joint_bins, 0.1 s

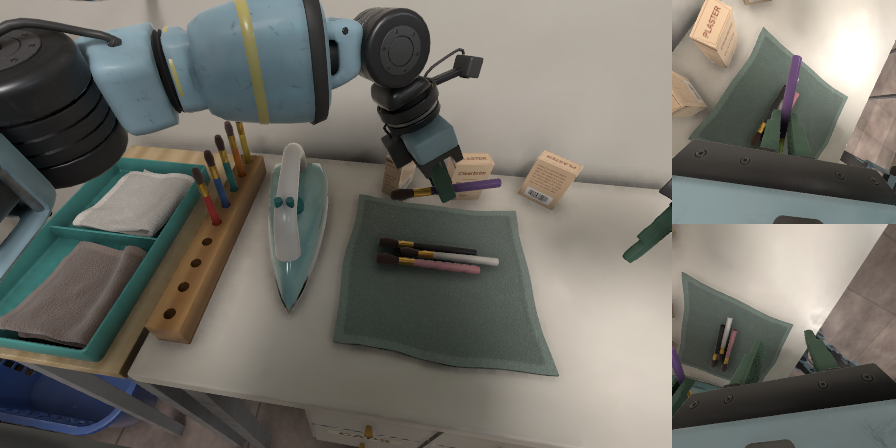R joints 138 62 -92 121 -75 98 -69, 420 -285 1011, 0 0 -100, -79 -62 0, 56. L joints 126 10 -93 74 111 -63 -8, 562 -86 966, 0 -49 -87, -93 -32 18, 11. Torso joints 379. Base. Head 9 49. Camera 202 12 1279, 65 10 -75, 15 -99 0

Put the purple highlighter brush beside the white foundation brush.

128 128 128 128 128 128 128 130 124 123 129 120 126 127 115 15 128 128 128 128 128 128
